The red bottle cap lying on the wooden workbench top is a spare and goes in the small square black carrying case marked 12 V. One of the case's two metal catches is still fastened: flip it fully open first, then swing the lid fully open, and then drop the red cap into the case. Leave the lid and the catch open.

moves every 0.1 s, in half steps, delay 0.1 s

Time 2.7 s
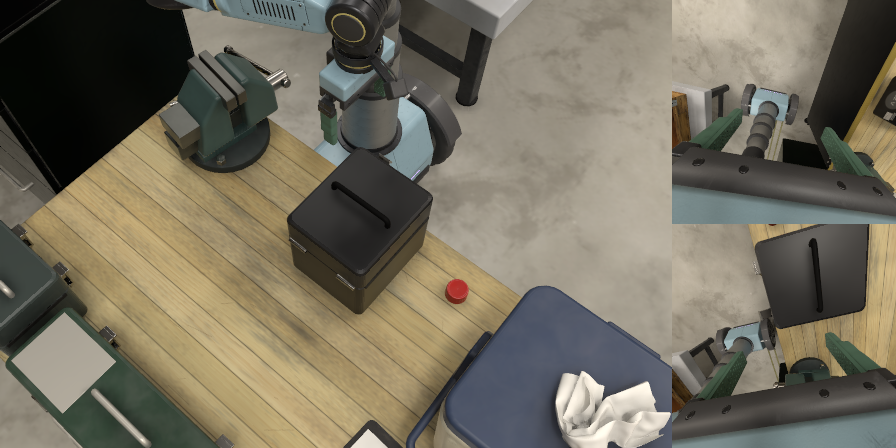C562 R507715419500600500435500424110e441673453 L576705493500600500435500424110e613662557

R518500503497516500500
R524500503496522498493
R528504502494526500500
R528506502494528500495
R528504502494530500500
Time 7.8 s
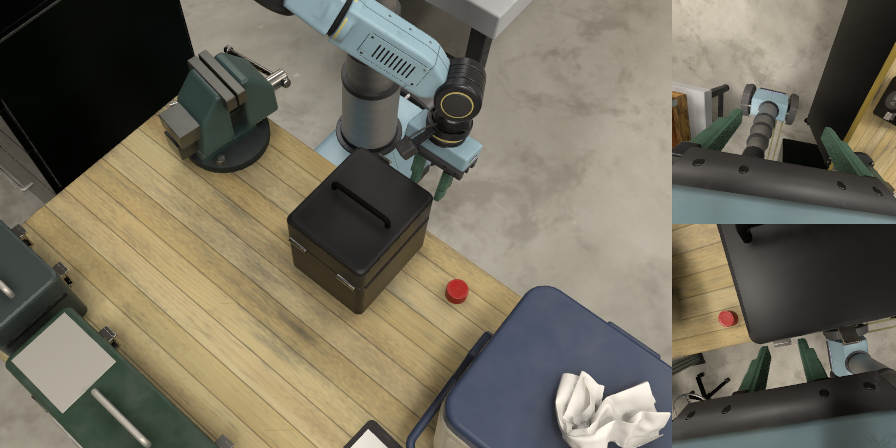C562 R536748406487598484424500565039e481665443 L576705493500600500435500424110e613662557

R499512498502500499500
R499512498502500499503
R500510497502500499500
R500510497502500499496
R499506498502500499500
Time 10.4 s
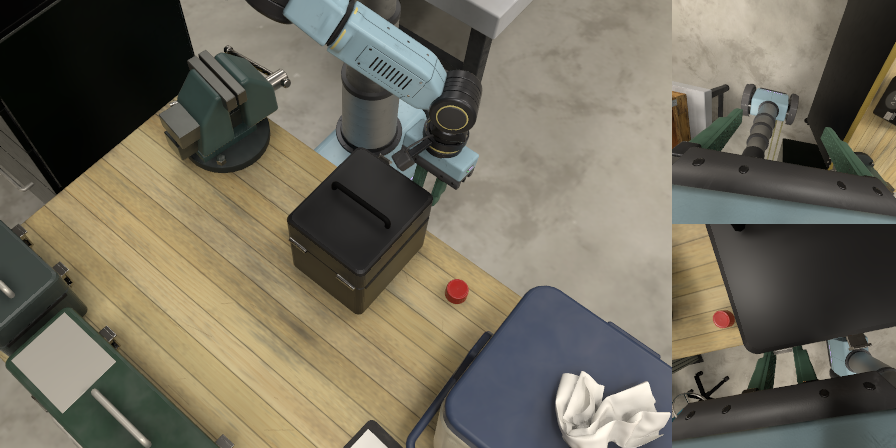C562 R536752405489598487424500565024e481667441 L576705493500600500435500424110e613662557

R504500502488500508500
R505502503485500513500
R504502505483500515500e528494505
R504502505482500513500e521502500
R504502505482500513500e524504497
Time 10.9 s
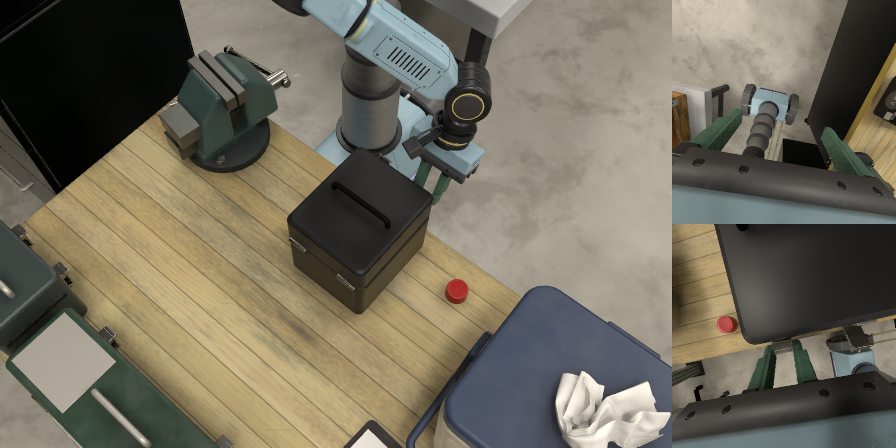C562 R536753406479594475424500565024e486665443 L577705493500600500435500424110e613662557

R505502503483500515500e527506498
R507504505483498515500e527510498
R507504505484498512500e523512496
R505504506485500510500e522512494
R504506505487500509500e523512496
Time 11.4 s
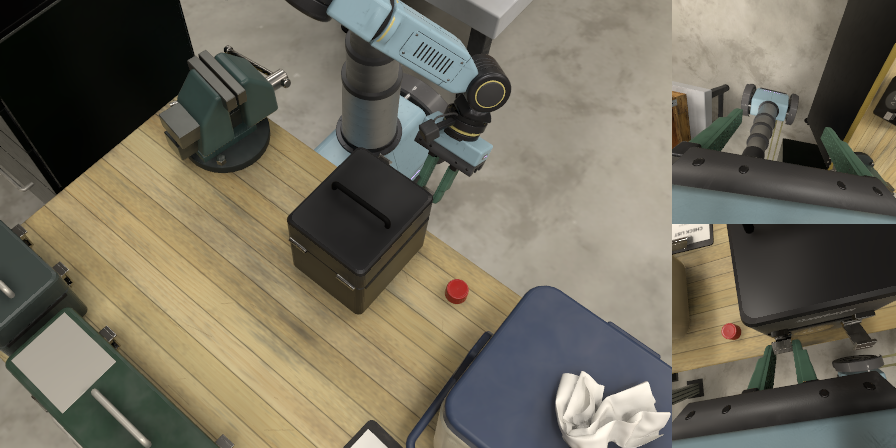C562 R537754407467586460424500565024e493667442 L576705493500600500435500424110e613662557

R507506505488500511500e523512499
R504508505489500509500
R504506505490500506500e517510498
R504508505492500507500
R504508505492500507500e512516495
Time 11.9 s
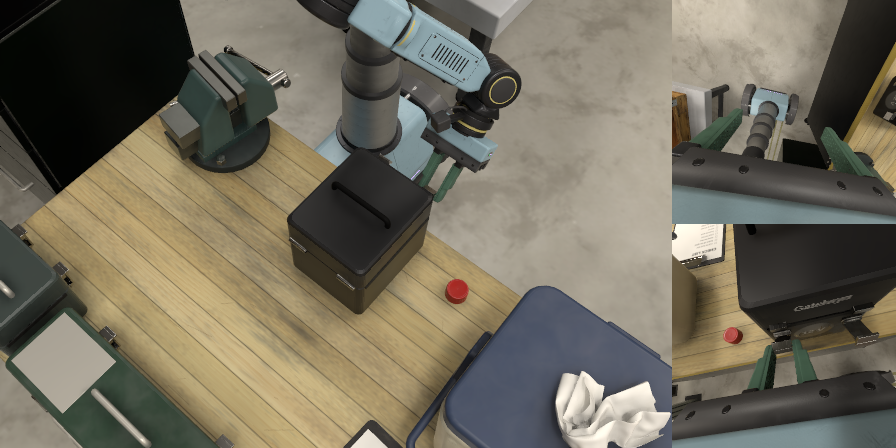C562 R538755408458577451424500565024e500670441 L576705493500600500435500424110e613662557

R503508503493500504500
R503508503494500502500e507514496
R503508503495500504500
R501508504495500504500
R500508503495500504500e507512496
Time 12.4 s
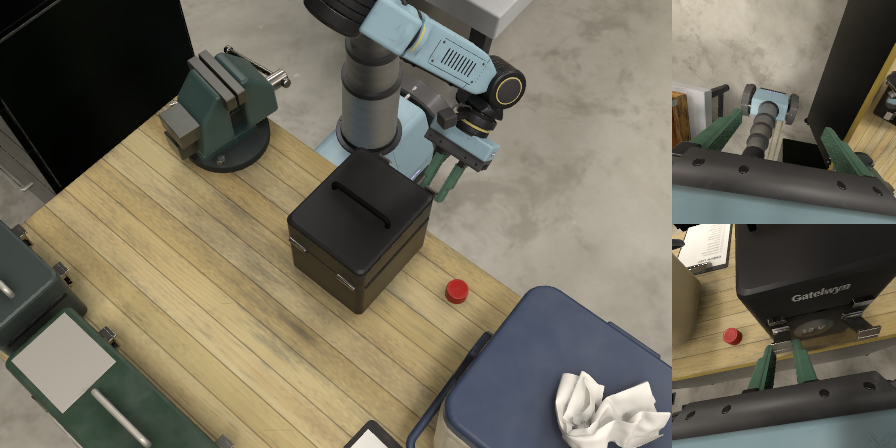C562 R539757409455572447424500565024e503673441 L576705493500600500435500424110e613662557

R500510503497500503500
R501510502497500503500e502516493
R501510502497500503500
R500512500
R500500500
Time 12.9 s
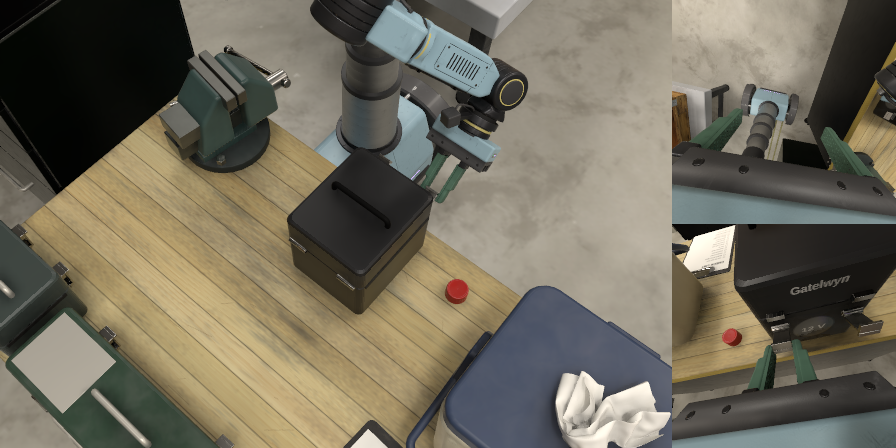C562 R539759409453568444424501565024e505677440 L576705493500600500435500424110e613662557

hold
hold
hold
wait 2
R500498500500500500516
hold
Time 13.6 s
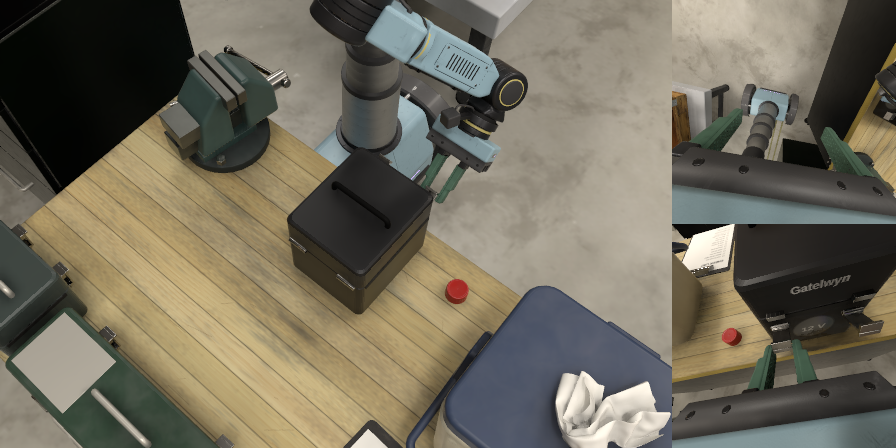C562 R539759409453569445424500565024e505676440 L576705493500600500435500424110e613662557

R500500500
hold
hold
hold
R504486507
R510472515
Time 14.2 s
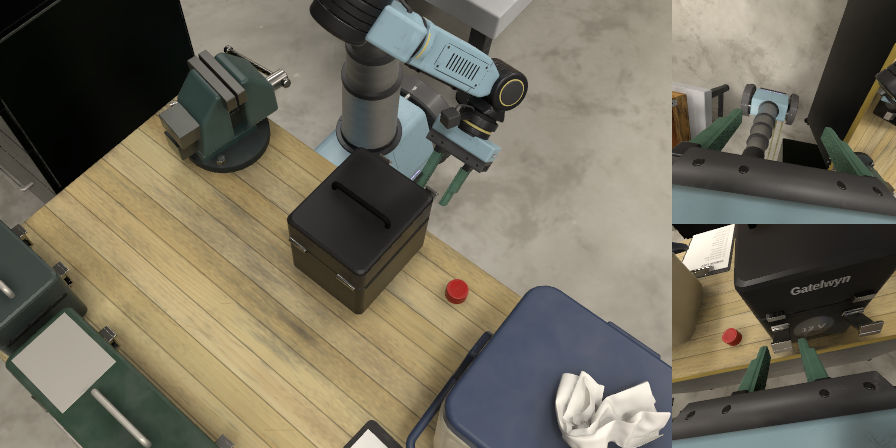C562 R539758409453569445424500565040e505676440 L576705493500600500435500424110e613662557

R513460515497496500500
R511450509496490501500
R500440500494482500500
R488432486492474499500e443464505
R477432477492472499500
